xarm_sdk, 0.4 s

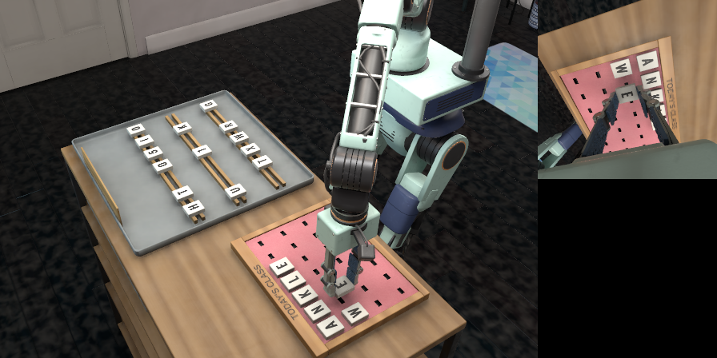R 497 402 75, 0 0 -100, 100 0 0, 41. Base. Camera 976 943 957, -38 -65 -66, -85 52 -1
arm.set_servo_cartesian([496.7, 402.3, 74.5, -179.9, 0.2, 89.8])
arm.set_gripper_position(251)
base.move(0.0, 0.0, 0.0)

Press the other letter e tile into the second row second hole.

arm.set_servo_cartesian([497.6, 409.9, 68.2, -180.0, -0.2, 89.8])
arm.set_gripper_position(184)
base.move(-0.2, 0.0, 0.0)
